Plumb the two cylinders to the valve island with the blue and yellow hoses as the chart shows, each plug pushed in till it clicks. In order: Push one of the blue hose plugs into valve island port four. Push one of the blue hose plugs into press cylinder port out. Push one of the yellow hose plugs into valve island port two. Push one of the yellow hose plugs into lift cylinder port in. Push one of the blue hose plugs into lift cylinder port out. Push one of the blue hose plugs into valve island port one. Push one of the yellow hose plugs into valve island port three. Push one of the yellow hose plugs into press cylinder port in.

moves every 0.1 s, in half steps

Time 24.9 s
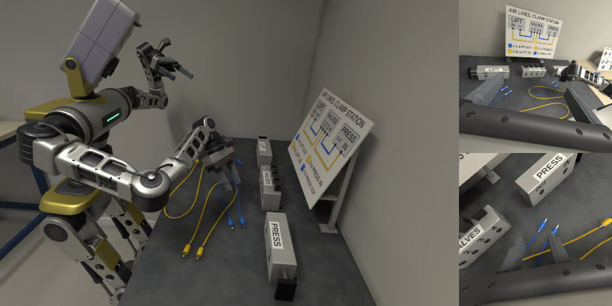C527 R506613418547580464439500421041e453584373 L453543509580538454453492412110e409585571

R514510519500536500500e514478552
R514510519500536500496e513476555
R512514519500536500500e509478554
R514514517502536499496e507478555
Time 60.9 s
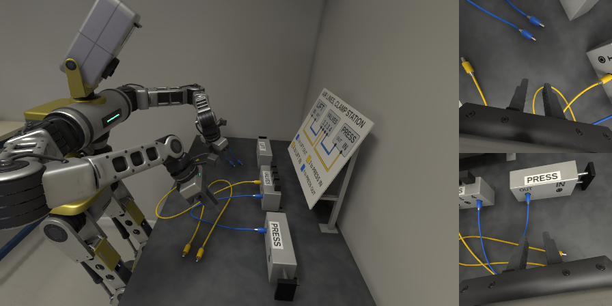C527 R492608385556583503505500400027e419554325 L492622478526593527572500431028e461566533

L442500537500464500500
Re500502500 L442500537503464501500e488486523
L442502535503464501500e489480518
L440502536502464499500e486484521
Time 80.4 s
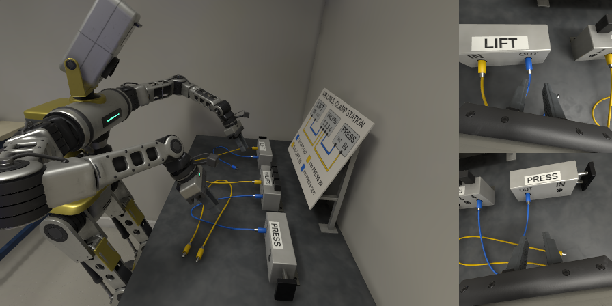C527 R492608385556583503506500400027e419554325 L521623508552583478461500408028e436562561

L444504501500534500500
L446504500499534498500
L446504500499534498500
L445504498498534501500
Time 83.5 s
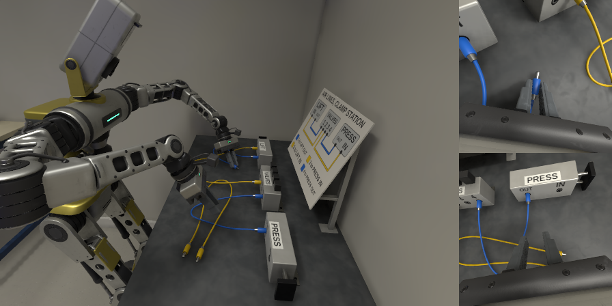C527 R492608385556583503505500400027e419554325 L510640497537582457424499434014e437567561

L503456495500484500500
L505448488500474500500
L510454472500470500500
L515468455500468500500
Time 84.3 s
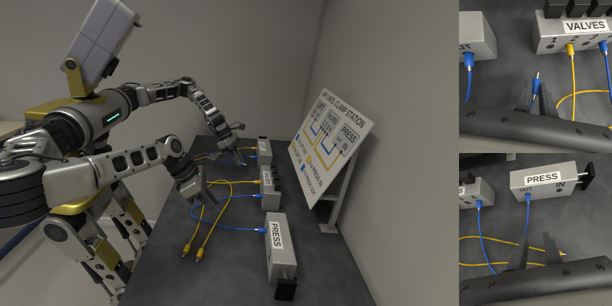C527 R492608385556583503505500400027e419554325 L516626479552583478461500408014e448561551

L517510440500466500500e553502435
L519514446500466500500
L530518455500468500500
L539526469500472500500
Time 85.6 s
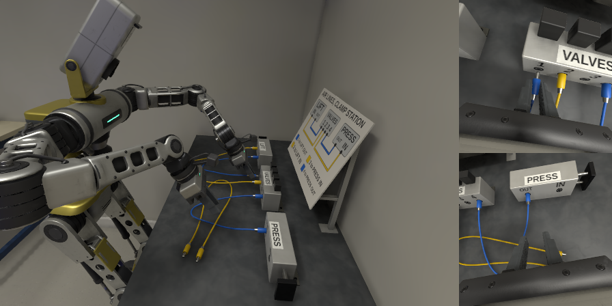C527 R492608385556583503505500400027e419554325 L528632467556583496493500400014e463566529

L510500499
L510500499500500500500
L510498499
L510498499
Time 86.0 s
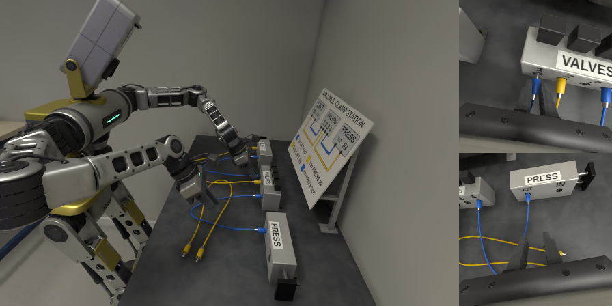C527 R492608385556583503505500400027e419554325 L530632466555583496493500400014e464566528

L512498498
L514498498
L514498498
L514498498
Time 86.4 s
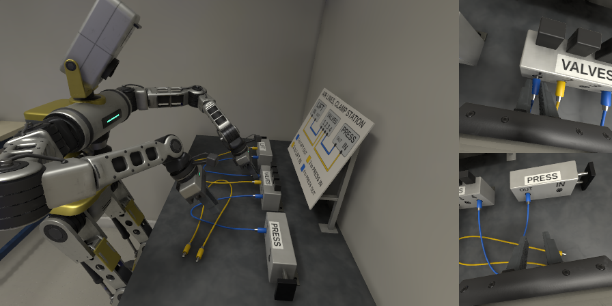C527 R492608385556583503505500400027e419554325 L532632466554584496493500400014e464566526

L516498499
L518500498
L522500497
L518500497
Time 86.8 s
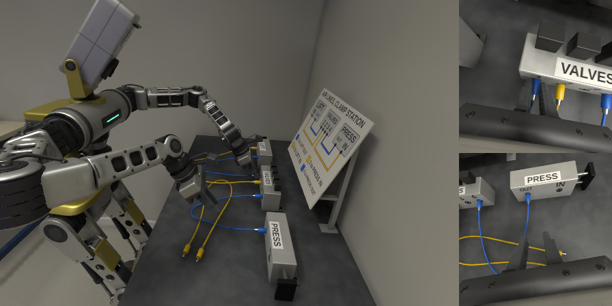C527 R491608385556583503505500400027e419554325 L533632466554584496493500400014e464566525

hold
L514500498
L510500499
L504500499
L499500498
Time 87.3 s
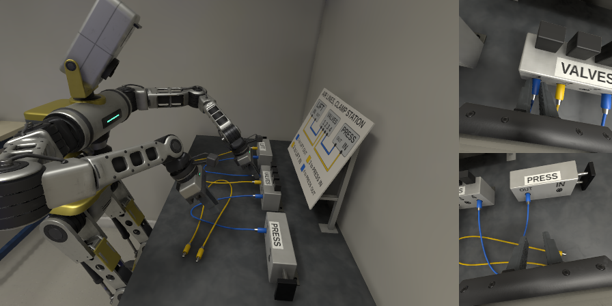C527 R492608385556583503505500400027e419554325 L533633466555584496493500400014e464567526

L496500499
hold
hold
L500500500500500500500
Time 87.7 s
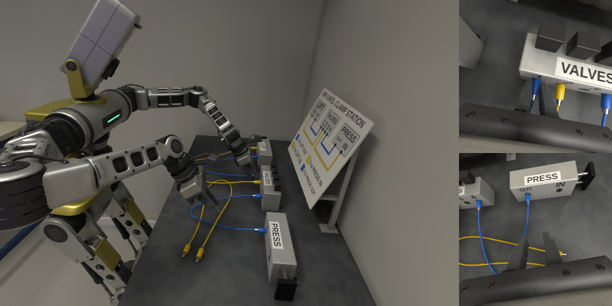C527 R492608385556583503505500400027e419554325 L533633466555583496493500400014e464567526

hold
hold
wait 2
R498500501500506500500 L498500501500500500514
R496502501500512500500 L496498501500500500513
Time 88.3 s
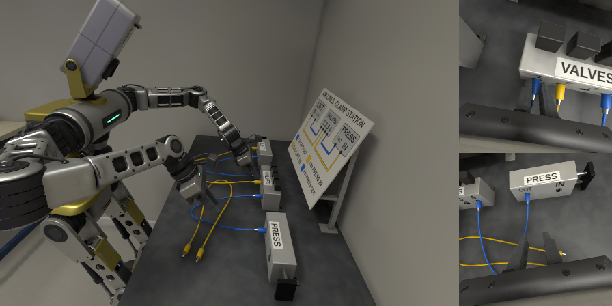C527 R492608385556583502504500400027e419554326 L533633466556583496493500400015e464567526

R497506503500522500500 L488486502
R498510501500530500500 L480472502
R501510502500534500500 L470454511500502500500
R500512500500536500500 L462442527500506500500
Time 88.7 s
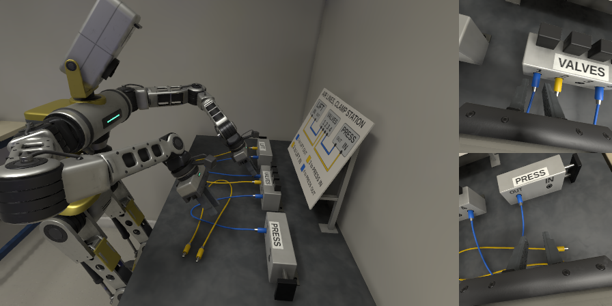C527 R491610385555583491483500401027e424554329 L528627467556583495492500400027e462564530

R498512501500536500500 L457452549500508500500
R496512499500536500500 L454470569501508502500
R496512499500536500500e532494530 L456478581501508502500
R496512501500536500500 L457476585500508500500
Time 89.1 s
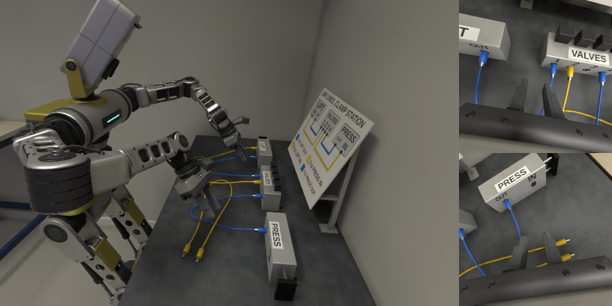C527 R491613385551583476457501410027e431553334 L519618481555583492486500401027e452560547

R496510501500536500500 L456480587500508500500e425492576
R496512499499536503500 L459480588500508500500
R496512499498536501500 L459478588500508500500
R496512501500536500500 L460476586500508500500
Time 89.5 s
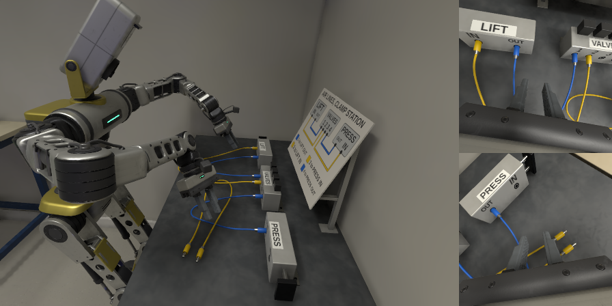C527 R490615385542583463434500425027e438554341 L509613501555583489480500402027e434560563

R495512504500536500500 L461478582501506502500
R495512504500536500500 L465478576501506502500
R495512504500534500500 L474484556
R494512502500534500500 L484490534500502500500
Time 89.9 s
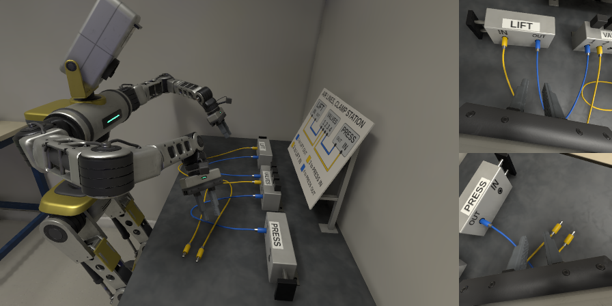C527 R488618386530583453416500446027e443557347 L502609516554583486476500403027e417563571

R496512501500536500500e519506528
R494512502501536502500e515506522 L499500503
R494512502500536500500e516510524
R494512502500536500500e514502523
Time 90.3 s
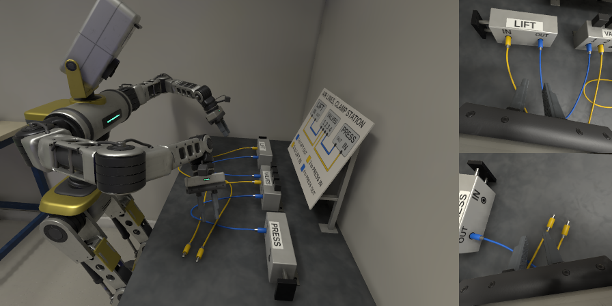C527 R487621386516583447404500471027e447559353 L501608518554583486475500403027e415563572

R494512502500536500500e512490524
R494514502500534500500e509484522
R494514500500534500500e509488522
R491514499500536500500e507500515
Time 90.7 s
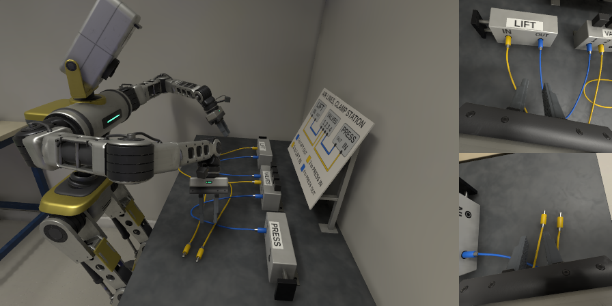C527 R486624386501583444400500498027e450556358 L501608518554583486475500403027e415564572

R491514499502536499500e505508509
R492516494500534500500e505506509
R494512495500526500500e505500511
R497508497500516500500e502494506
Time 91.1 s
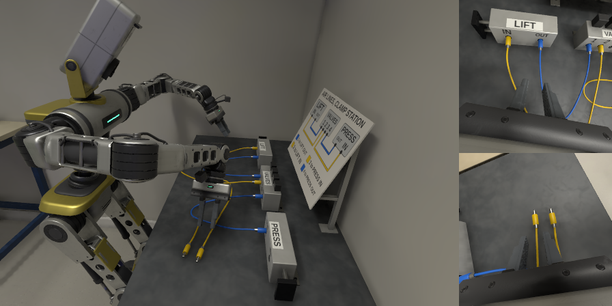C527 R484627386488583446403500522027e451557360 L501608518554583486475500403027e415563572

Re501496504
hold
hold
hold
R498506492
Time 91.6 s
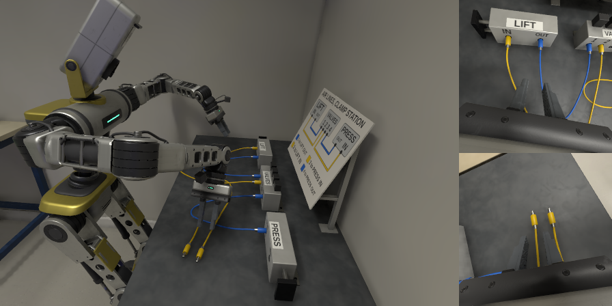C527 R484627385486583446403500525027e451557361 L501608518554583486475500403027e415564572

R497514482
R494526466502502499500
R492536454
R490542455
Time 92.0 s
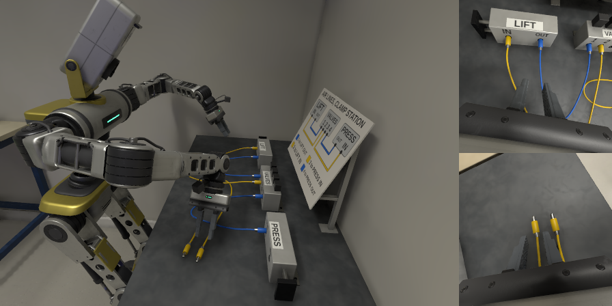C527 R483632379486584447403500526027e449559356 L501608518554583486475500403027e415564572

R491542463
R493534477
R496524489
R499512496
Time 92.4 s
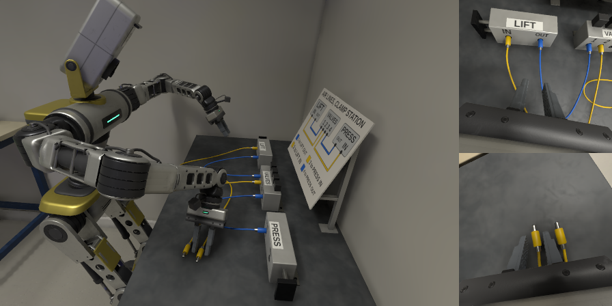C527 R481640373486584447403500526027e447562352 L501608518554583486475500403027e415564572

hold
hold
R500500500500500500472
hold
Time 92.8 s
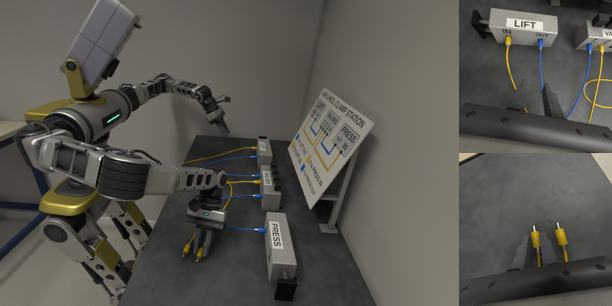C527 R481640373486584447403500526013e447563352 L501608518554583486475500403027e415564572

hold
hold
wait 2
R500484500500498500500
R502466499498494501500
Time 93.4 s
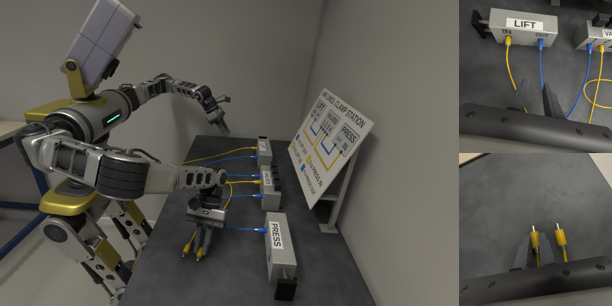C527 R481638373487584447403500525013e447562352 L501608518554583486475500403027e415564572

R506450505498482501500
R510444512498468501500
R514450525498464501500
R520462538498464501500
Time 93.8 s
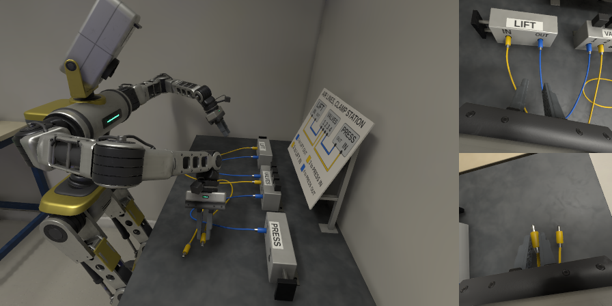C527 R484627377499583444400500502013e446555352 L501608518554583486475500403027e415564572

R528472548498462501500
R532476555498462501500e516480537
R534482561499462498500e518484543
R534488563499462498500e515486541
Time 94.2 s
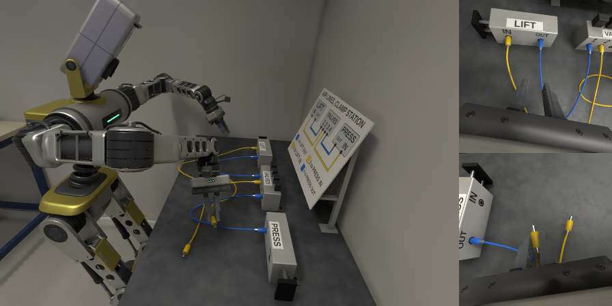C527 R491623389515582445404500473013e449551359 L501608518554583486475500403027e415563572

R534490563499462498500e514494539
R532492563499464498500
R530498564500462500500
R530500564498462501500
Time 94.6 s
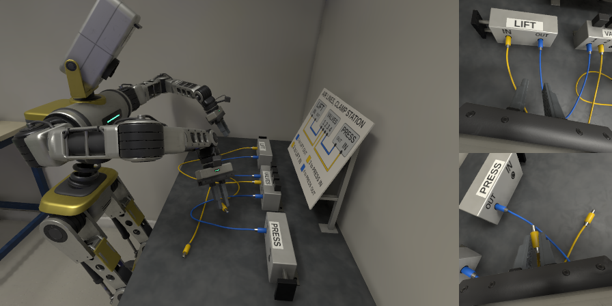C527 R498621403531582451415500447013e452551368 L501608518554583486475500403027e415564572

R530498564499462498500
R530498564499462498500
R530500564499464498500
R529504566499464498500
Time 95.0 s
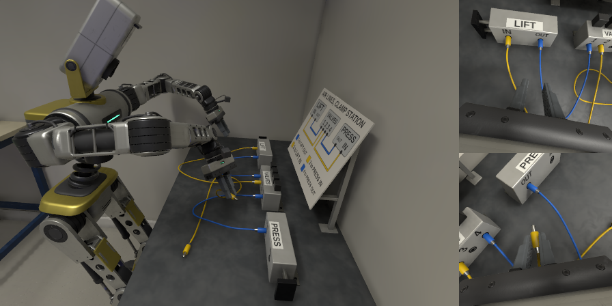C527 R505621417544581461433500425013e454551376 L501608518554583486475500403027e415564572

R530504568499462498500
R530506568499462498500
R529508566499462498500e504502532
R531512566499462498500
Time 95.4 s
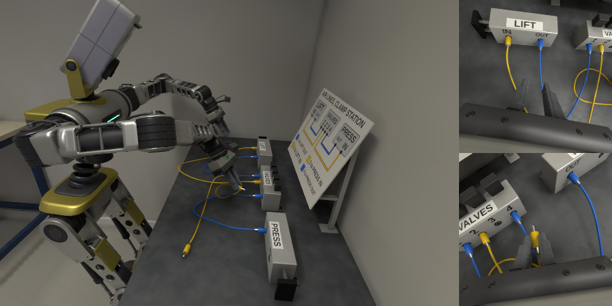C527 R510623430553580472454499411013e456553383 L501608518554583486475500403027e415564572

R532514563501462497500
R535520558501464497500
R540530542499466498500
R544536526499470498500
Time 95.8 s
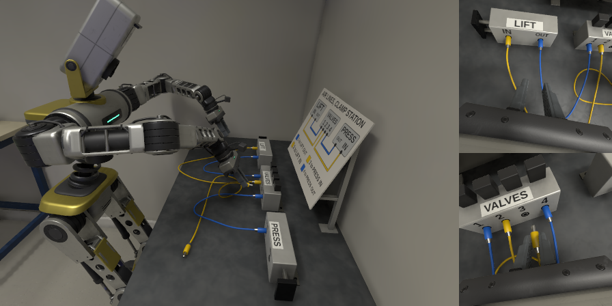C527 R518627443560579487480499402013e457557389 L501608518554583486475500403027e415564572

R542534512501478497500
R532526502502486499500
R518514498500492500500
hold
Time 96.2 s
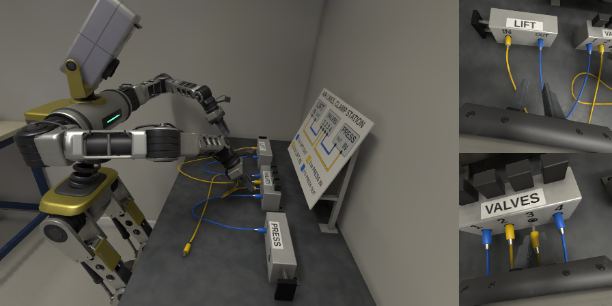C527 R526633444561579495493500400013e457562389 L501608518554583486475500403027e415564572

hold
hold
hold
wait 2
R504498499502500499500
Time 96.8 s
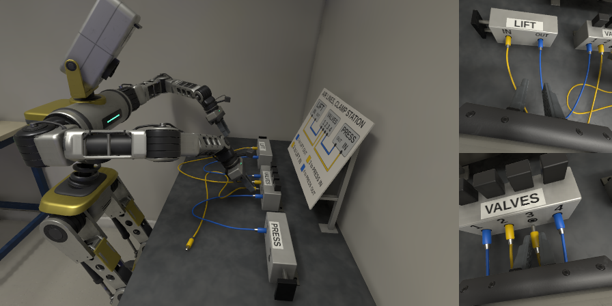C527 R525633444561579495493500400013e457562389 L501608518554583486475500403027e415564572

R510496497
R511498496
R510500499
R510500499
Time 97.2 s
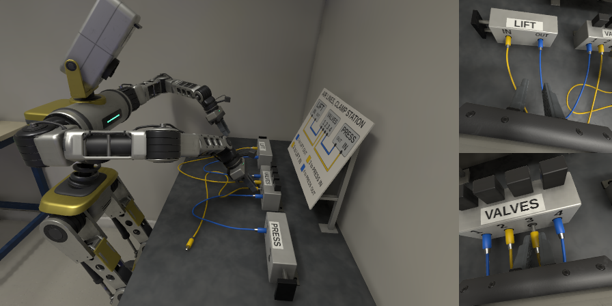C527 R528632443562579496493500400013e457563389 L501608518554583486475500403027e415564572

R510500499
R510498499
R512498498
R514498498
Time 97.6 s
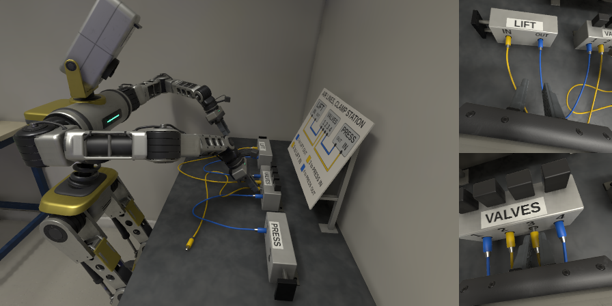C527 R529632444561579496493500400013e457564390 L501608518554583486475500403027e415564572

R514498498
R516496497
R518498498
R522498497
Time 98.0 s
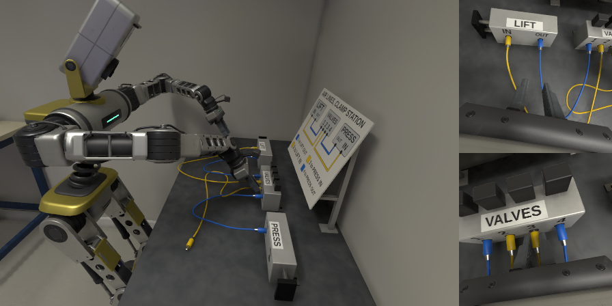C527 R531632443560580496493500400013e457564391 L501608518554583486475500403027e415564572

R520498498 L503502501
hold
R514498498501500496500
R510498499
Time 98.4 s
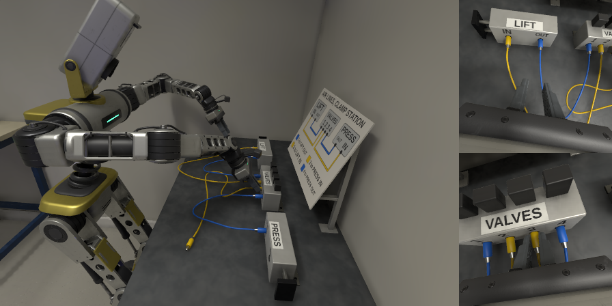C527 R531632443560580496493500400013e457565392 L501608518554583486475500403027e415564572

R506498498
R500498500
R496498499
hold
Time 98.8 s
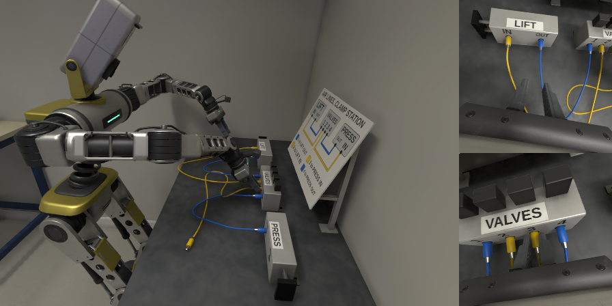C527 R531632443562579496493501400013e457564391 L501608518554583486475500403027e415564572

hold
R498498501
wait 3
R500500500
hold
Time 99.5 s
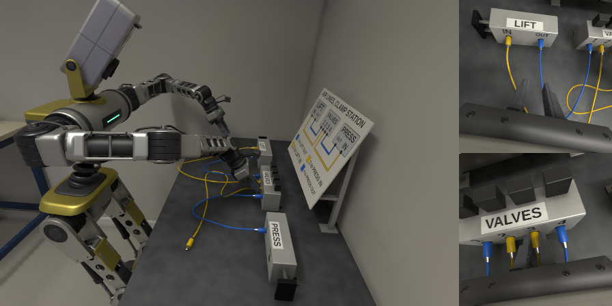C527 R531632443562579496493501400013e457564391 L501608518554583486475500403027e415564572

hold
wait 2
R500500500500500500515
R500500500500500500513
hold
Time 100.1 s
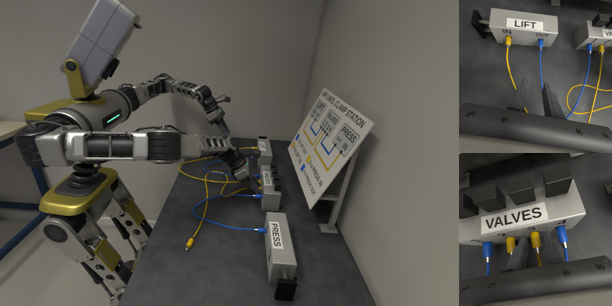C527 R531632443562579496493501400027e457565391 L501608518554583486475500403027e415564572

hold
R494494500
R483482499500502500500
R472468498500510500500
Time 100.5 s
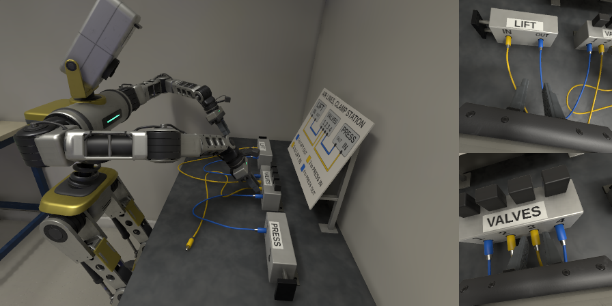C527 R530631443562579496492501400026e457563390 L501608518554583486475500403027e415564572

R467462496499522503500
R467464487499532503500
R466478477501536502500
R465490467501538502500
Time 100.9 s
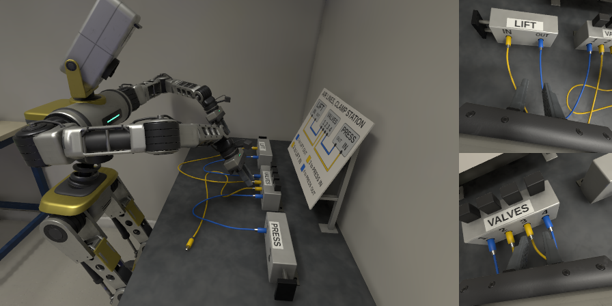C527 R522624441559579483471501404026e457557390 L501608518554583486475500403027e415564572

R465494461501538502500
R464498459501538502500
R462502458501538504500
R460502458501538504500
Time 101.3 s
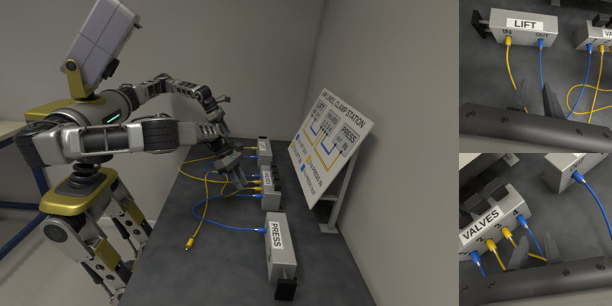C527 R514623432550580468445501416026e457556388 L501608518554583486475500403027e415564572

R460500458501538502500
R460500460501536502500
R460500460501536502500
R460500460501538502500
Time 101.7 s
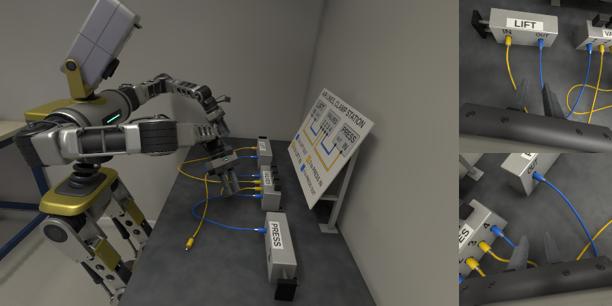C527 R505623423538581456424501435026e456555384 L501608518554583486475500403027e415564572

R460500460501538502500e498494486
R461500462501538502500
R461498462503538501500
R461500462503536501500
